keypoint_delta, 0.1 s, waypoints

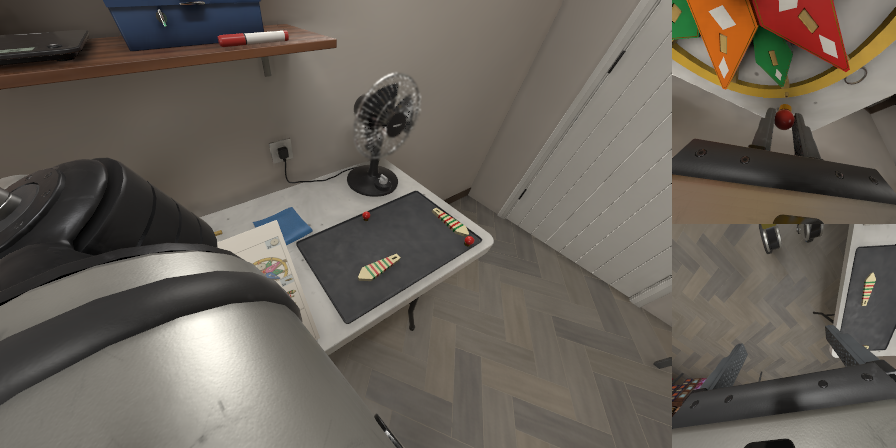R 338 132 57, 0 100 0, -66 0 75, 110. L -673 532 381, -35 90 24, -57 0 -82, 25. Base. Head 49 46. Camera 1333, 0 72 70, 100 0 0

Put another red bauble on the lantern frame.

R500500500 L504510500514500520486500480 B499500500 E500500
